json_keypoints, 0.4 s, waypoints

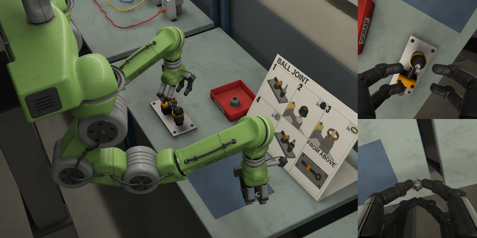R 416 -321 160, 0 0 -100, -26 -97 0, 11, tips 18 -13 146, 18 14 146, -18 5 145, -18 -5 145. L 427 206 136, 0 0 -100, -91 -42 0, 43, tips 18 30 131, 18 -29 131, -18 -29 131, -18 30 131. Base. Camera -70 -1061 1260, 27 69 -67, 90 -43 -8
{"right": {"points": [415.5, -320.5, 279.7, 419.8, -305.7, 159.7, 411.8, -335.7, 159.7], "thumb": [18.0, -13.2, 145.7], "index": [18.4, 13.9, 146.1], "middle": [-18.4, 5.2, 145.0], "ring": [-18.4, -5.0, 145.0]}, "left": {"points": [426.3, 205.4, 256.0, 398.2, 192.5, 135.9, 455.4, 218.8, 136.1], "thumb": [18.3, 29.8, 130.9], "index": [18.4, -29.2, 130.6], "middle": [-18.4, -29.2, 130.7], "ring": [-18.4, 29.9, 130.7]}, "base": [0.0, 0.0, 0.000]}

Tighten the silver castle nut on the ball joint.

{"right": {"points": [415.7, -312.0, 280.1, 418.2, -302.3, 160.1, 413.6, -321.8, 160.1], "thumb": [18.0, 1.8, 138.7], "index": [19.4, -10.2, 134.1], "middle": [-18.4, -16.8, 132.9], "ring": [-18.4, 15.3, 133.4]}, "left": {"points": [426.4, 206.5, 262.3, 395.7, 192.4, 142.2, 457.4, 220.9, 142.4], "thumb": [18.3, 33.8, 132.9], "index": [18.4, -33.1, 132.6], "middle": [-18.4, -33.2, 132.7], "ring": [-18.4, 33.9, 132.7]}, "base": [0.1, 0.0, 0.000]}
